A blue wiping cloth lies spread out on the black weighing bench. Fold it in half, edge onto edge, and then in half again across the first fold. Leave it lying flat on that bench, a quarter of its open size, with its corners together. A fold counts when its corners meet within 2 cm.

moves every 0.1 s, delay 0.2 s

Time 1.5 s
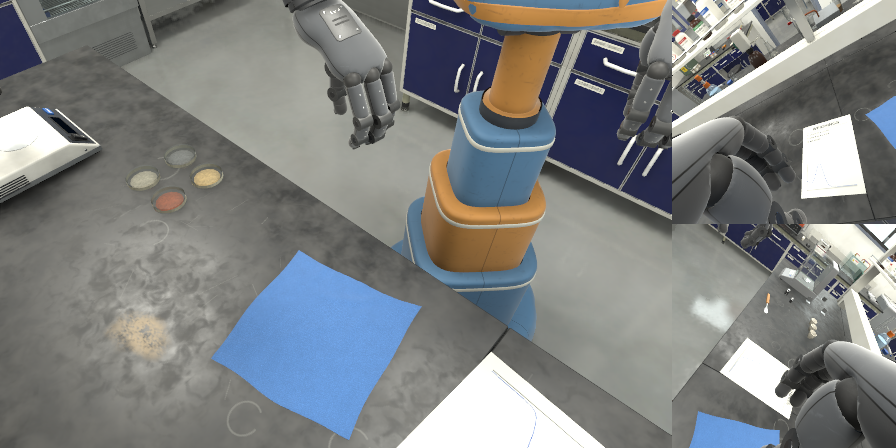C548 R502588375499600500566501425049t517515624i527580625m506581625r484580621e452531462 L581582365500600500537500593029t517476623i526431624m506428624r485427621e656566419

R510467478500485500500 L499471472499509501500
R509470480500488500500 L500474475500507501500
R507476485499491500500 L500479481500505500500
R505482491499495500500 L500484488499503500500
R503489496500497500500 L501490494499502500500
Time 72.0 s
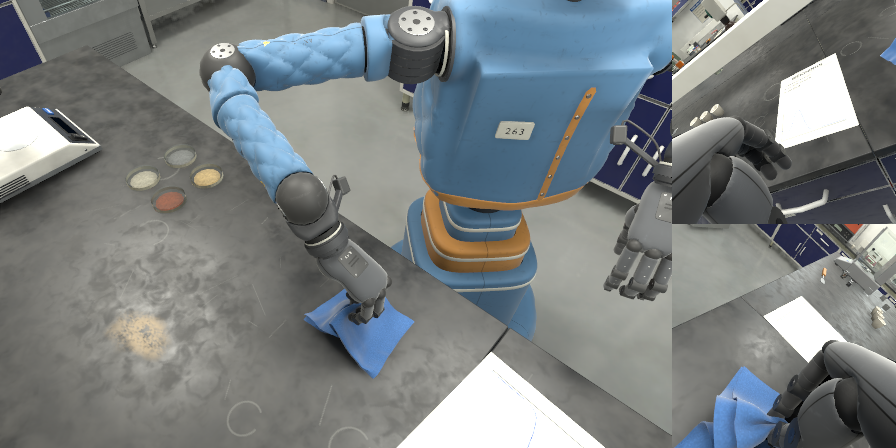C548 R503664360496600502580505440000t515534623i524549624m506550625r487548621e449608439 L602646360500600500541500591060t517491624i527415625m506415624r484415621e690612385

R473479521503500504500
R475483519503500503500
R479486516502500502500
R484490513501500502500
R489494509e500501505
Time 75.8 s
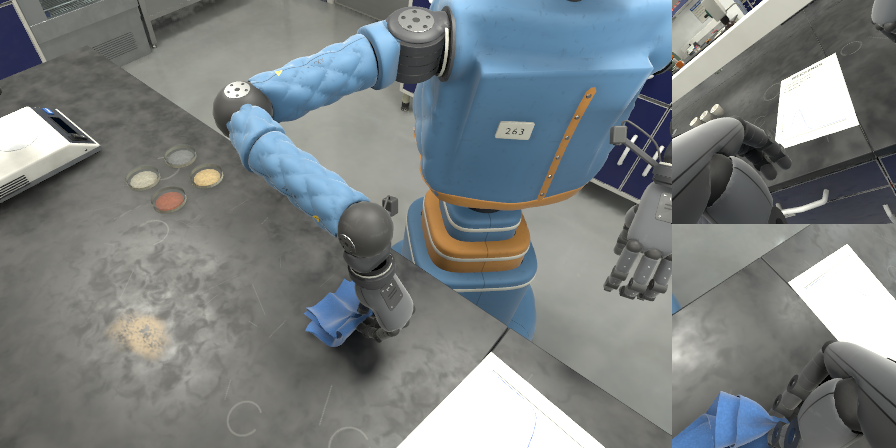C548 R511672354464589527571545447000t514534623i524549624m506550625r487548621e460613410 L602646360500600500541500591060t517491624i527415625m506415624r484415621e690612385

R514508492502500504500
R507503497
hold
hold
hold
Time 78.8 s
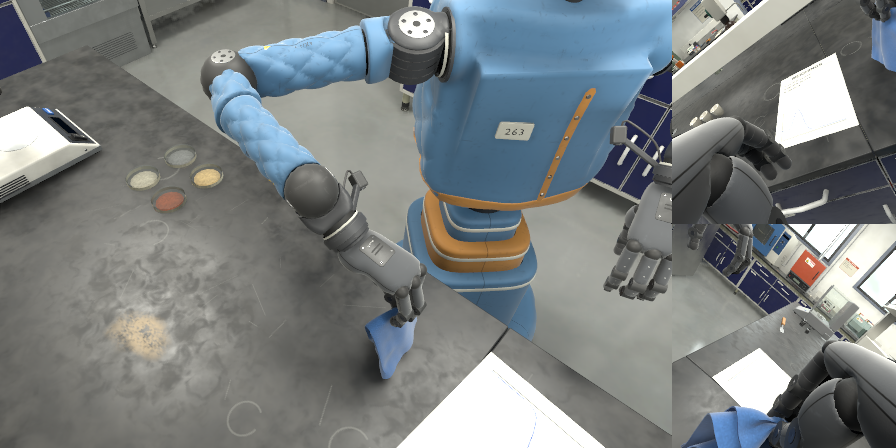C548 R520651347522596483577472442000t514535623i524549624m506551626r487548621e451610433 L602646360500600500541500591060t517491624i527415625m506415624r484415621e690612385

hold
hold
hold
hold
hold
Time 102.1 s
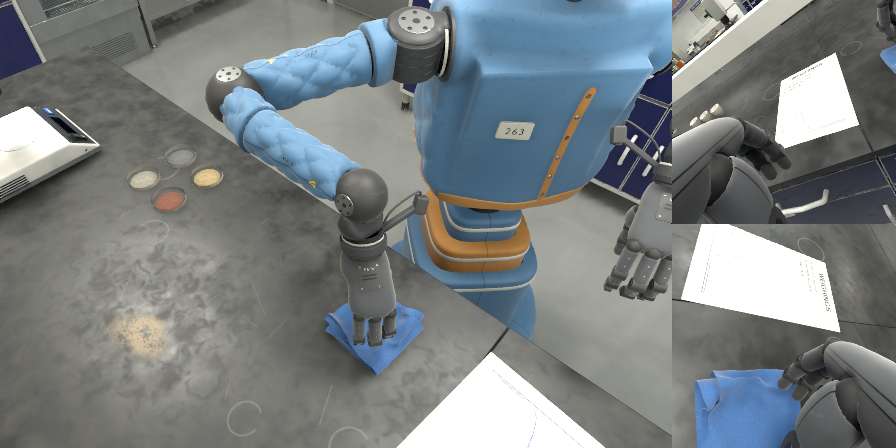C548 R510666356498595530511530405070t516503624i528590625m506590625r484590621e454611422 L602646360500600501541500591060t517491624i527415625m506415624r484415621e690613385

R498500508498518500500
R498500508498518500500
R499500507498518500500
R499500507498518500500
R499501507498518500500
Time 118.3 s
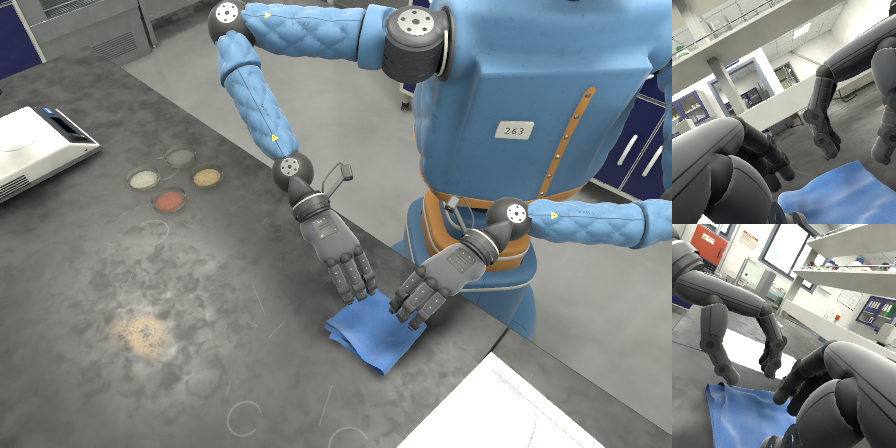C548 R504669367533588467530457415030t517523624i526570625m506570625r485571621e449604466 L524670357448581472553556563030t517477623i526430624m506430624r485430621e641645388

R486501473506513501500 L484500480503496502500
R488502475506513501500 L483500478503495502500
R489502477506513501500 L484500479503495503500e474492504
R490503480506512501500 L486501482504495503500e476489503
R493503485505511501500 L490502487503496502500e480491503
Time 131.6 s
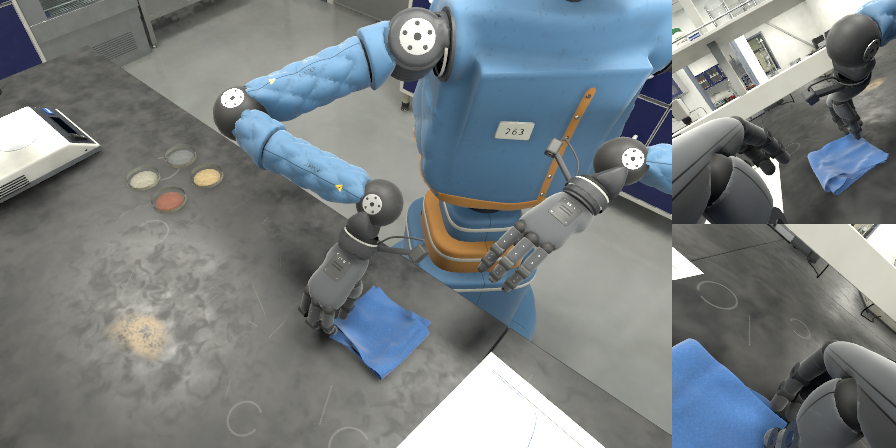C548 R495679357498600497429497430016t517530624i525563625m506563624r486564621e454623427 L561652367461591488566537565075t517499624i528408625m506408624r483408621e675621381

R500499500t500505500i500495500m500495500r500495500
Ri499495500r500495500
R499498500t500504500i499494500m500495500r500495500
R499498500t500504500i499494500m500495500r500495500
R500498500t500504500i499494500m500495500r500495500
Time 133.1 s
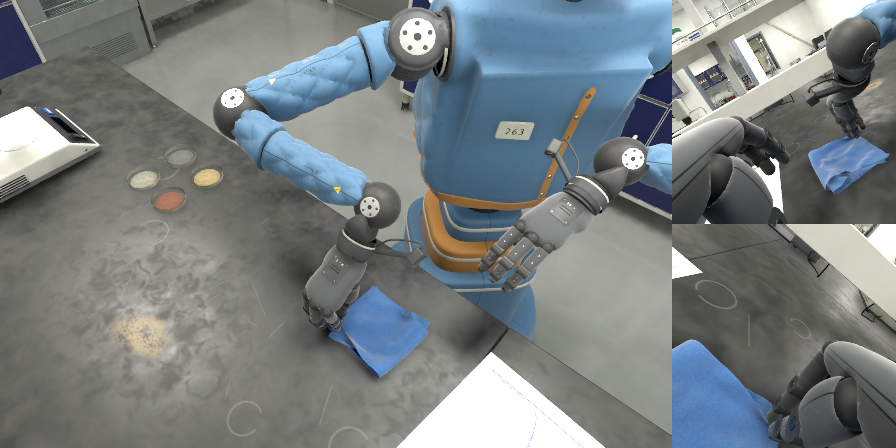C548 R494679356498600497429497430000t515541624i523546624m506550625r487548621e454624427 L561652367461591488566537565075t517499624i528408625m506408624r483408621e675621381

Rt508533481
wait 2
R501497501
R501496501500500501500
R502494502498500502500
R503493502496500504500
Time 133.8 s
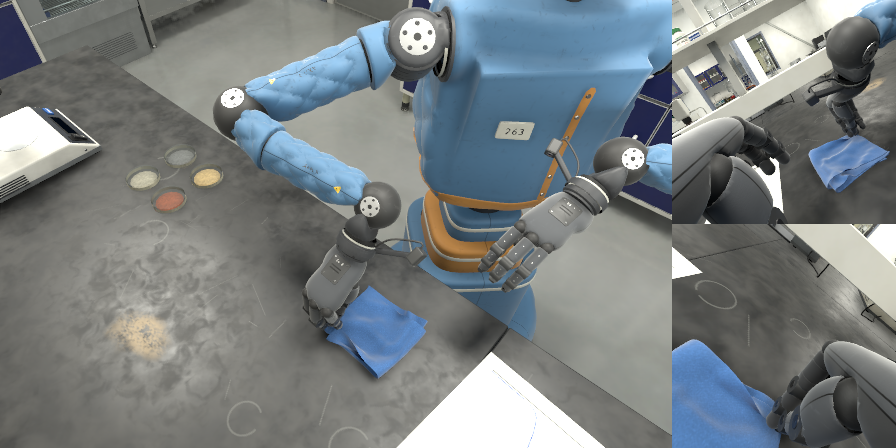C548 R494679356498600497429496430000t513548622i523545623m506551627r487548621e454623427 L561652367461591488566537565075t517499624i528408625m506408624r483408621e675621381

R502493503494500506500
R503493503494500506500
R503493503494500506500
R502494502495500505500
R501496502497500503500
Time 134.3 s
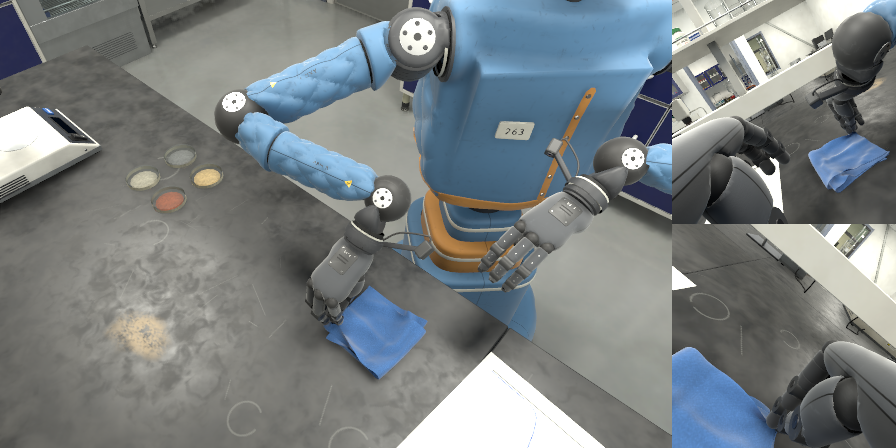C548 R495676357489599489429484431000t513548622i523545623m506551627r487548621e455625426 L561652368461591488566537565075t517499624i528408625m506408624r483408621e675621381

hold
R501498501
Rt504494501i501507502m500500498r500504500
Rm500501499
Rt503494501
Rt504504498i500500499m500498499r500501500
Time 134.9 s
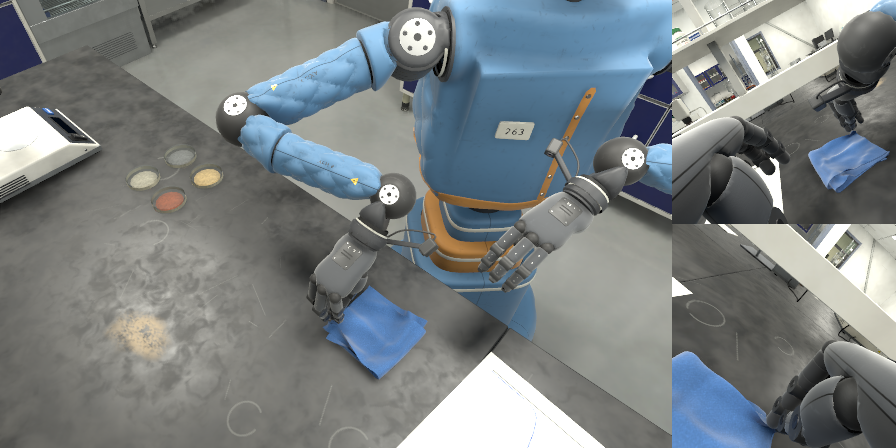C548 R495675357485598485430479432000t513547622i523546623m506552627r487548621e455626426 L561652367461591488566537565075t517499624i528408625m506408624r483408621e675621381

Rt503500499i500502501m500499499
Ri500503501
R501497501t503499499
R501496501t502499500i500504502
R502495502t502499500
R502494502499500501500
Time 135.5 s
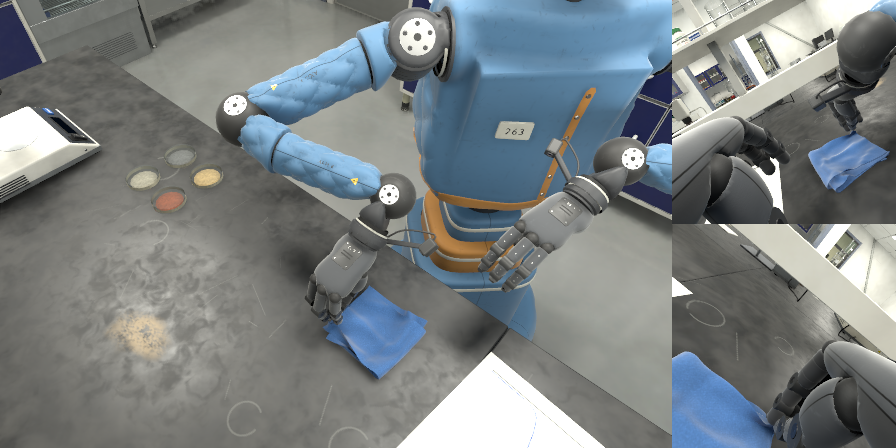C548 R495675357485598485430479432000t513543621i524548623m506553625r487552621e455626426 L561652367461591488566537565075t517499624i528408625m506408624r483408621e675621381

R501494502498500502500
R501495502498500502500
R501496502
hold
R501498501t501501500
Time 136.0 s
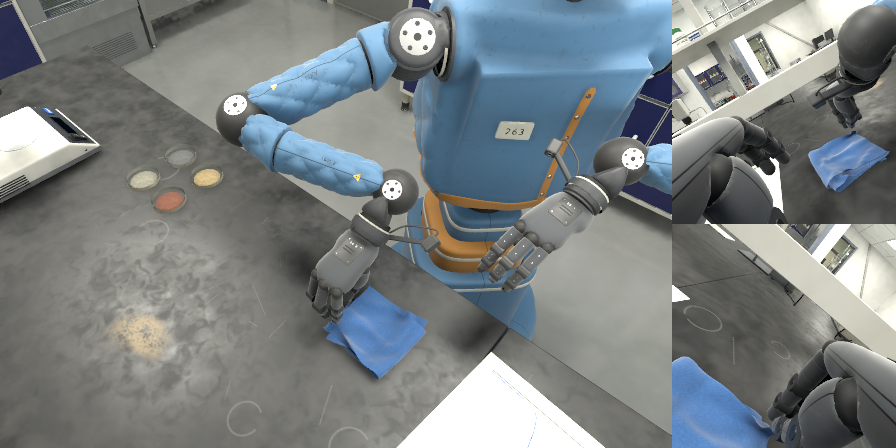C548 R495673357483597483431476432000t515543621i524553626m506553625r487552621e455626426 L561652367461591488566537565075t517499624i528408625m506408624r483408621e675621381

hold
Li500501500m500501500
R501498501499499500500t500498500i500502500m500502500r500503500 Lt500494500i499507500m500507500r501506500
R501497501499496500500t500488501i501511501m500511501r499509500 L501499501499499501500t500489500i499512500m500512500r501511500
R500497502499492499500t500480501i502517501m500514500r499512500 L500499502499497502500t500489500i499512500m500512500r501511500
R500497502499489498500t500481501i502518501m500513500r499515500 L498500502499495502500t500490500i499512500m500512500r501511500e495506500
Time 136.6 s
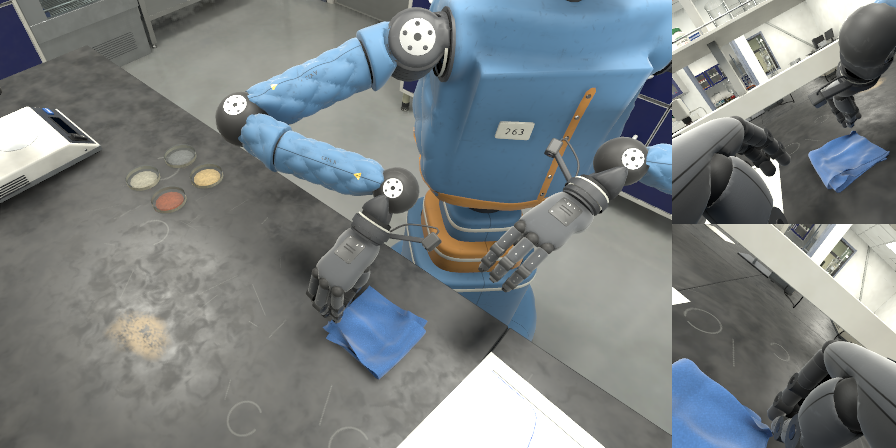C548 R495672357483597482432475431000t515542621i524554626m506554625r487553621e455625426 L561652367461591488566537565068t517496624i527412625m506412624r484411621e675621381

R500496501498487498500t501489500i501510499m500510499r499511500 L492502503498494502500t500490500i499511500m500512500r501512500
R501496501498485497500t501496501m500505500 L485505505498494503500t500491500i500505500m500505500r500505500
R501497501498483497500i500500499 L478507506498494504500t500492500i500504500m500505500r501506500
R501497501498483497500 L473508505498493503500t501496499i500504499e467518499
R501497501498483497500t500501500 L469509505498493503500t500501500i500501500m500501500r500502500e462516500
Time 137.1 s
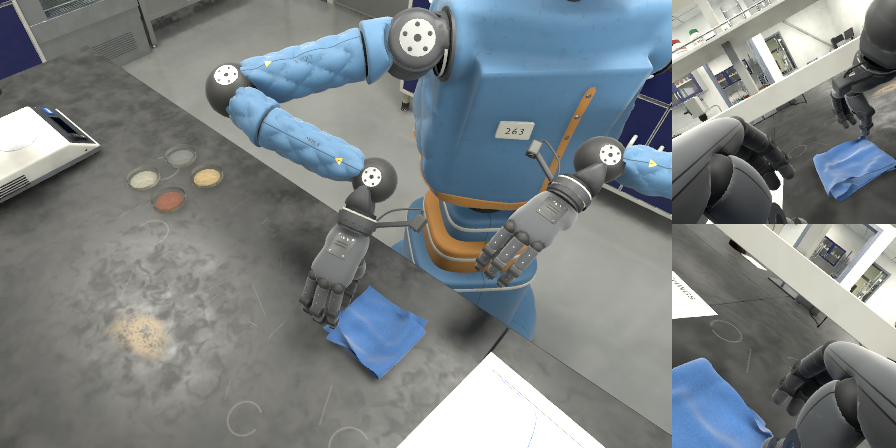C548 R496671357492597477449476417032t516522623i526571626m506570625r485570621e451617435 L556654369458589482557542570036t517481624i526428625m506428624r485426621e670626381

R501498501497483497500i500499499m500500499 L466510504498493503500t500498500i500501500m500501500r500501500e459517503
R501498501497483497500 L463511503498493503500t501486497i499507499m500504499e458517507
R501499500498483497500 L462512502498493503500t500498500i500501500m500501500e457516509
R501500500498483497500 L462513501497493504500t500501500i500499500e458522515
R501500500498483497500 L463513499498493504500e460526520
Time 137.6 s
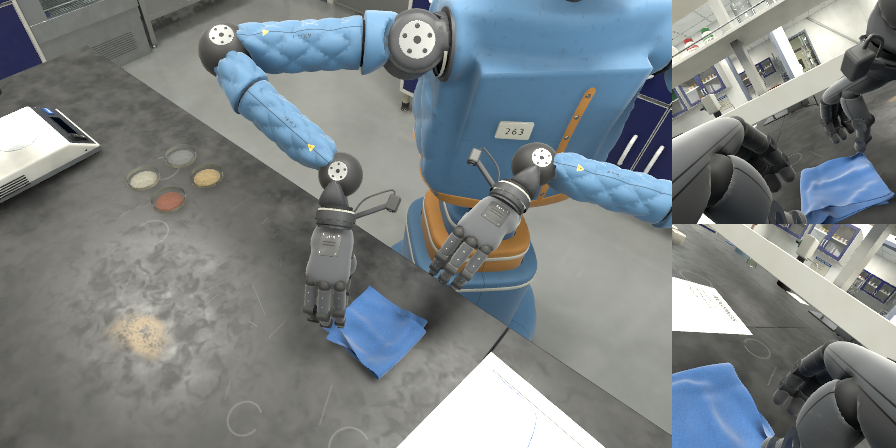C548 R496671357505596472477474406031t516523623i526570625m506570625r485570621e448605446 L537660370456586473545547576023t517472623i525434624m506432624r485429621e649636383

R501499501498483497500 L466512498498494503500m500499500e463520521
R501500501498483496500 L470513498498494503500e466520523
R502501500498483496500 L475513497498495503500e471517522
R501502500498483497500 L480512495498496502500
R501501500497484498500 L485510495
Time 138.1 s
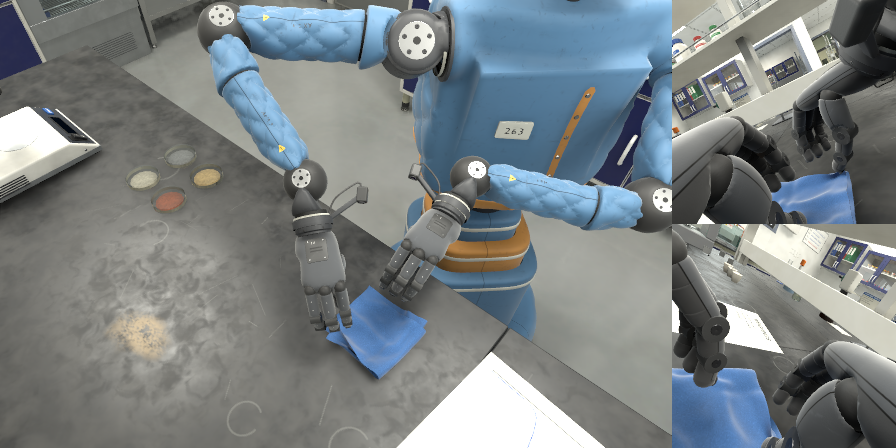C548 R497672357520594473507471405031t516523623i526570625m506570624r485570621e449598451 L518668369455582465533551579029t517476623i526431624m506430624r485429621e627647393

R501501501497485497500 L490509496
R502502501498489497500 L494507497
R501503501499493499500 L496505497
R501504501500496500500 L498506498
R501506501 L500507500
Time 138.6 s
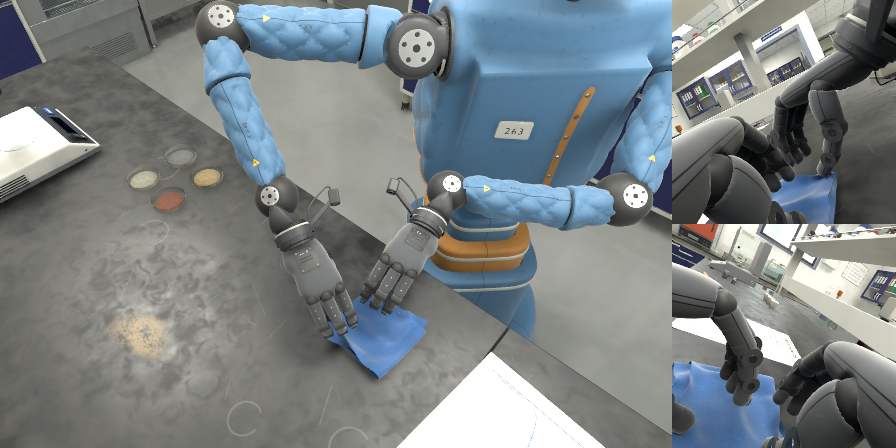C548 R497674356531592476530466411031t516523623i526570625m506570624r485570621e449597449 L511674366455581463530553579029t517476623i526431624m506430624r485429621e619650399

R501506502 L501507501e499509507
R500505502 L501506502e499511509
R500503502 L501505501e499507506
R501501502 L501503501
hold
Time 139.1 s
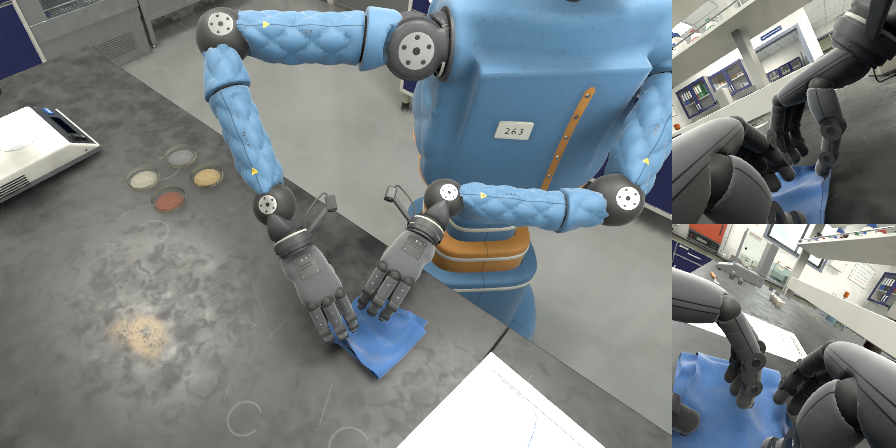C548 R497677356532592477532467411031t516523623i526570625m506570624r485570621e449599447 L510678366455581463530553579028t517475623i526431624m506430624r485429621e619653402

L501502500t499504501
Rt501502500i500499500m500499500r500498500
Rt501508499i500496499m500498499r500495500 Lt499505501
Rt502514497i499492498m500496499 Lt499506501
Rm500496499r500496500 Lt499507501
Rt499494501i500504501m500502501r500503500
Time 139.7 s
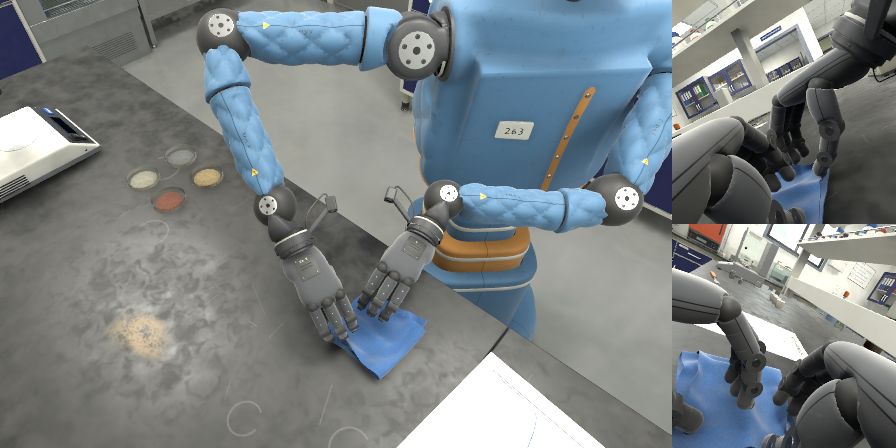C548 R497678356531592477532467411025t517527623i525568624m506569624r486567621e449599447 L510678366455581463530553579026t517473623i526431624m506430624r485429621e618654403

R500499500m500503501r500505500 Lt498508501
R498499498
R497500497t500496501 Lt498509502
R496499495
R495499495 Lt498510502
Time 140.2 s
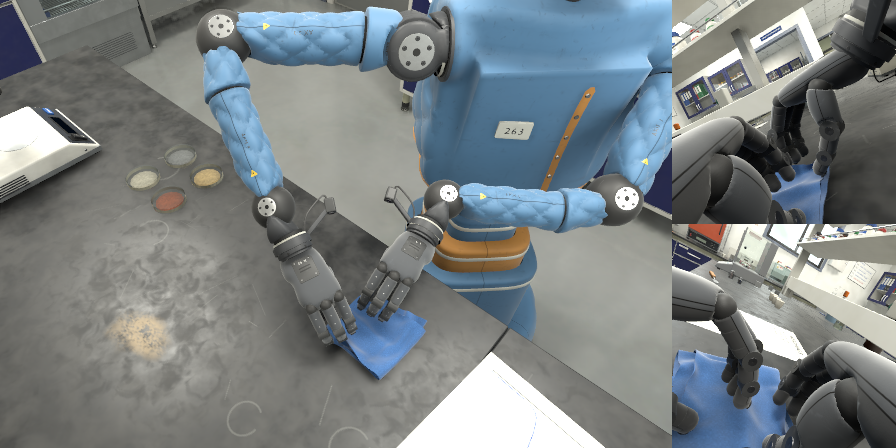C548 R497678355531592477532467411029t516525623i526570625m506570624r485570621e449599446 L510678366455581463530553579027t517474623i526431624m506430624r485429621e618654403

R494499495
R494498495 Lt498511501
R495498495
R496498496
R496498497 Lt498512500
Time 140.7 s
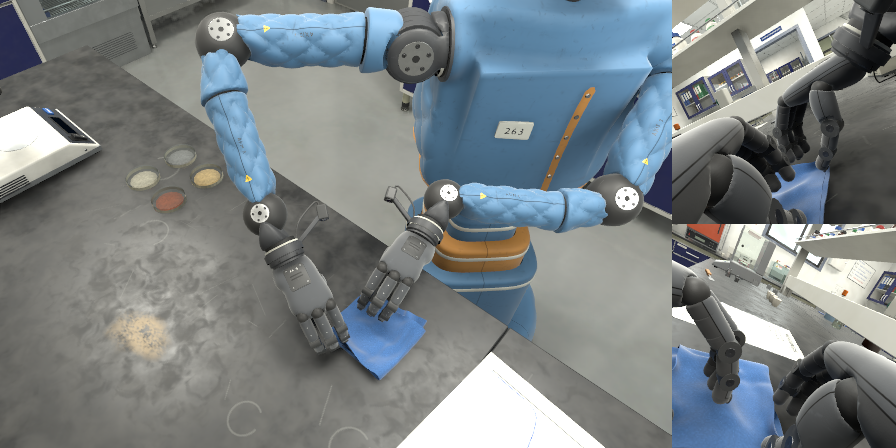C548 R493678352532592477532467411030t517524624i526570625m506570624r485570621e449599444 L510678366455581463530553579027t517474624i526431624m506430624r485429621e618654403

R496497496
R497497497
R499498499 Lt498512501
hold
hold
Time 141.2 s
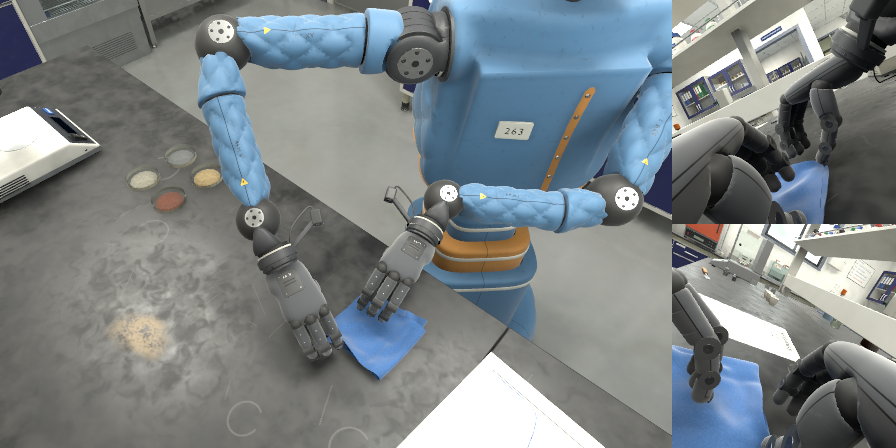C548 R491678349532592477532467411030t517524624i526570625m506570624r485570621e449599442 L510678366455581463530553579028t517475623i526431624m506430624r485429621e618654403

R499497500 Lt498512501
R498497499
R497496498 Lt498513501
R497493498 Lt497513502
R496490499
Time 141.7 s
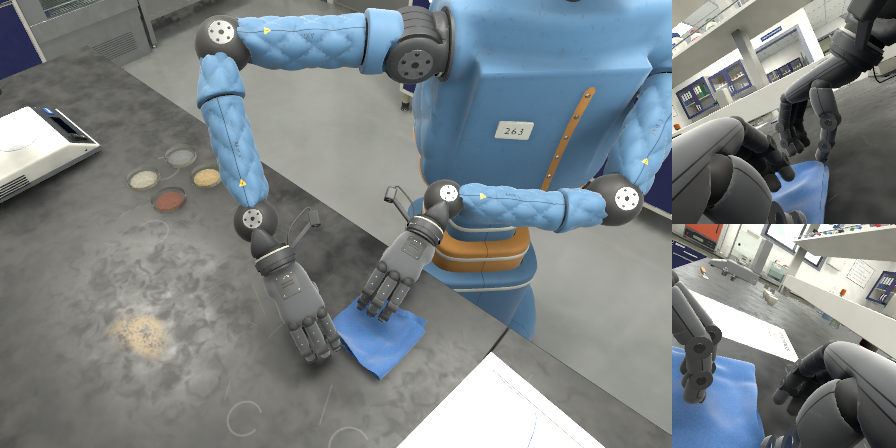C548 R490677348532592477532467411030t517524624i526570625m506570624r485570621e449599441 L510678366455581463530553579029t517476623i526431624m506430624r485429621e618654403

R496488500 L502503501
R496487501
R496487503
R498491503
hold
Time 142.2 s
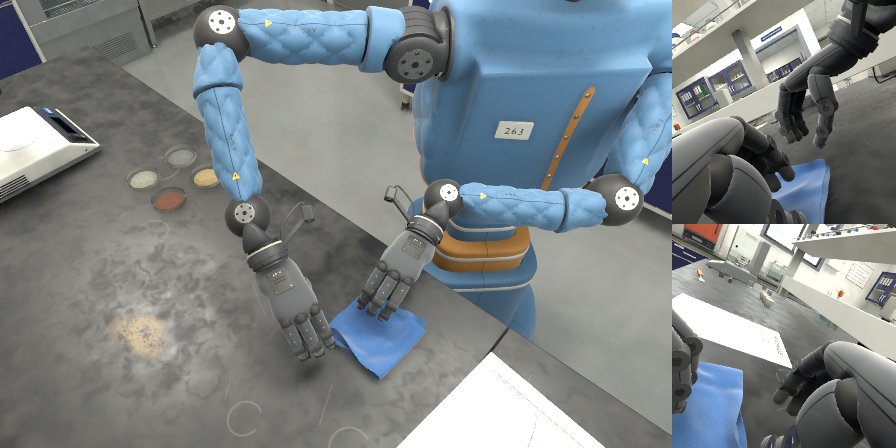C548 R488672347531592477532467411030t517524624i526570625m506570624r485570621e450595441 L510677366455581463530553579029t517476624i526431624m506430624r485429621e618654403

Lt498514500
hold
Rt500503500i500498500m500497500r500497500
R501497502501499501500t500506500i500496500m500495500r500495500
R502497503502499503500i500495500r500495500
R504497504503498506500i500496500m500497500
R507497505504498507500t501507498i500496499m500498499
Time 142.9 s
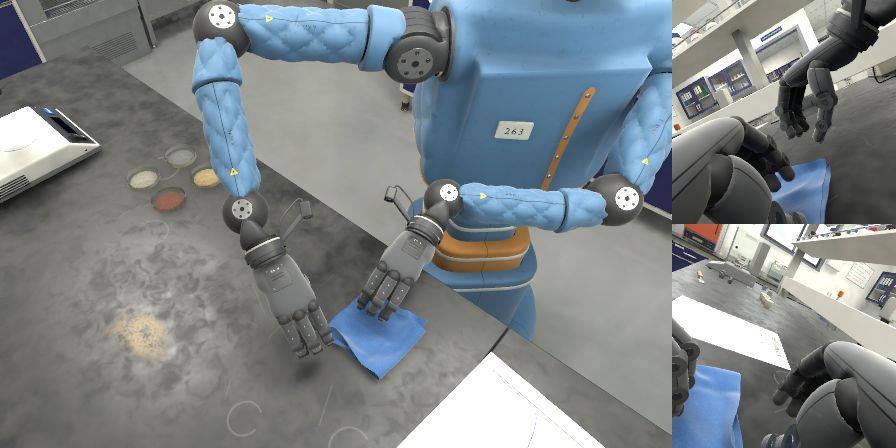C548 R487671347531592477533467411025t517526624i525568625m506567625r486568621e450593441 L510677366455581463530553579030t517477623i526431624m506430624r485429621e618654403

R510499507505498508500t500501500i500499500m500499500
R511500509505497508500t500506498i500497499m500498499
R512501510505497508500t501512496i499493498m500496499
R512503511505498508500t500497501i500500501m500500501 Lt497512501
R512504510505498508500i500503501
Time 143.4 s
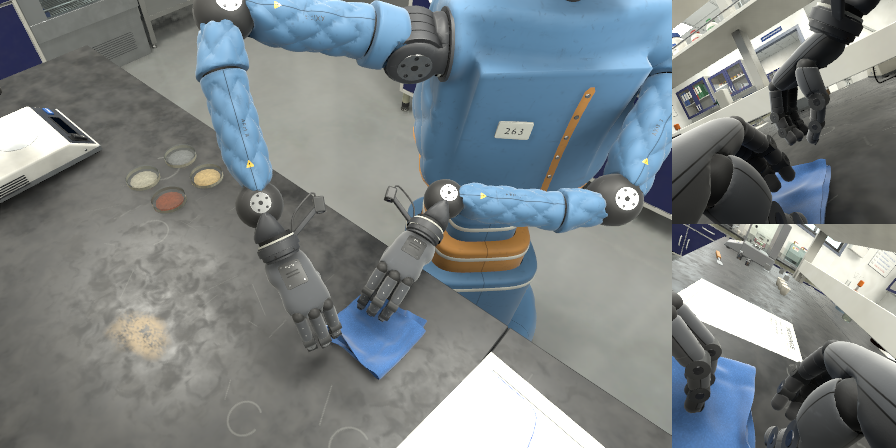C548 R491671350520597486540479411015t517532623i525564624m506564624r486565621e454582435 L510677366455581463530553579030t517477623i526431624m506430624r485429621e618654403

R510505508505497508500m500502501
R507507506504498506500m500501500
R505508504
R501507501500500501500
R498506498
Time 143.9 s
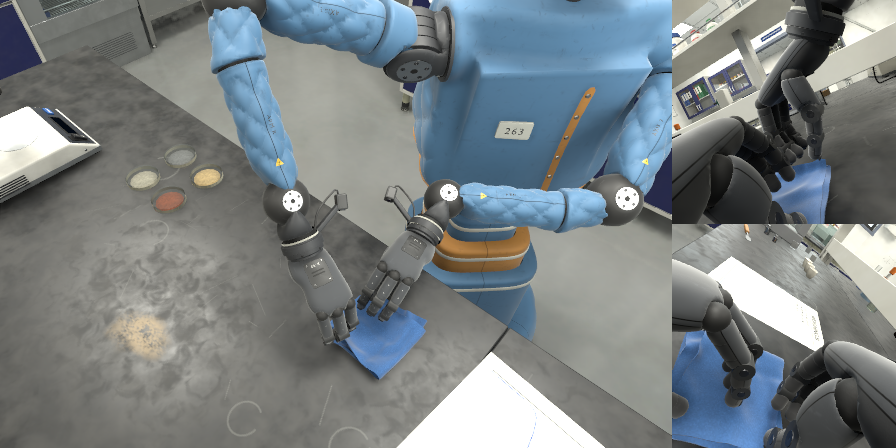C548 R496675354506600496545494411017t517530624i525564624m506564625r486565621e461573426 L510677366455581463530553579030t517477623i526431624m506430624r485429621e618654403

R497504496
R497503495
R496502495
R496502496 Lt498512501
R497501496500500500500
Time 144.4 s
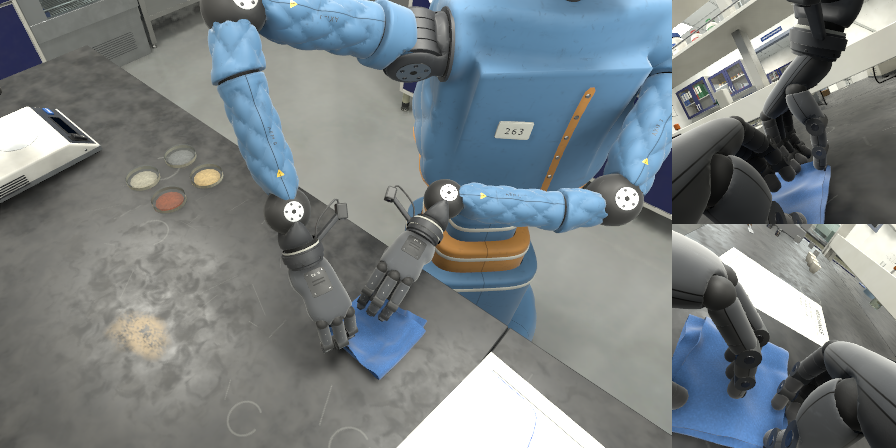C548 R495679353505600496546494411018t517529624i525564624m506564625r486565621e460576423 L510677366455581463530553579030t517477623i526431624m506430624r485429621e618654403

R499501497 Lt498511501
R500501499
R499502500
Rt499500500
R500502501
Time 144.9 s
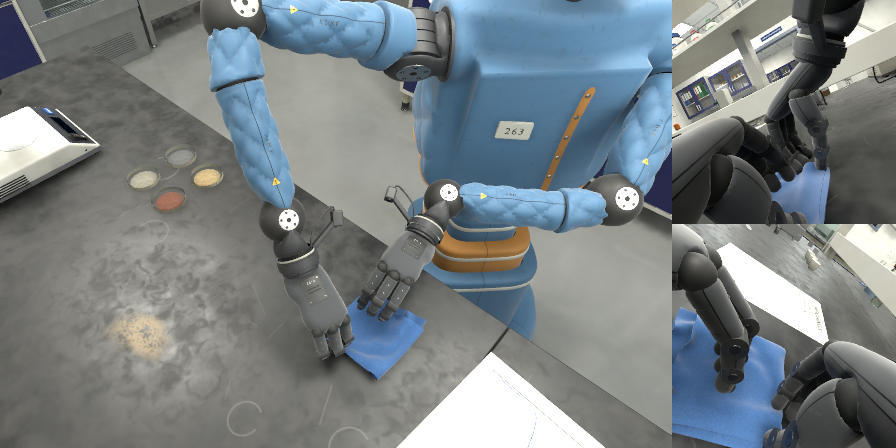C548 R493680351505600497546495411018t517529624i525564624m506564625r486565621e460577422 L510677366455581463530553579030t517477623i526431624m506430624r485429621e618654403

R500502501i500500501
hold
Rt498500500 Lt497511501
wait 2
R499500501
R499499501
R500497500 Lt497511501
